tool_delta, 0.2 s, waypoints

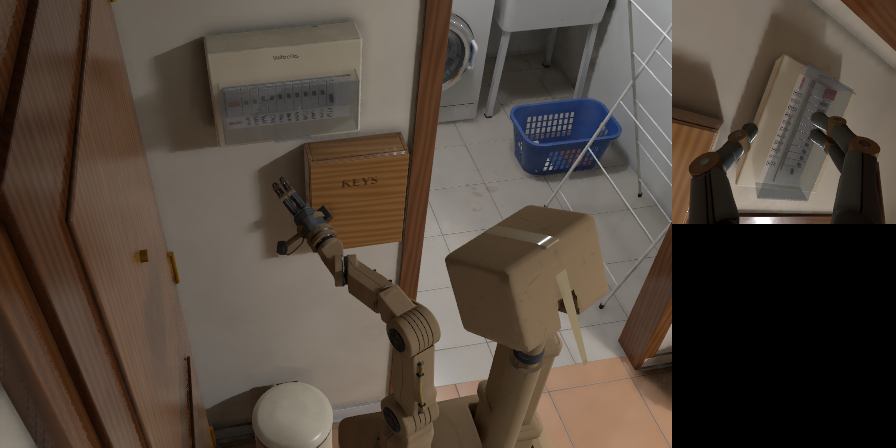R -102 1033 1145, -54 -18 83, -33 -86 -40, 50, tips 0 -33 122, 10 32 123, -10 32 123. Camera 2377, 0 70 71, 100 0 0

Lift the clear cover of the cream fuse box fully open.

R481497514491488514501t500500500i500500500m500500500
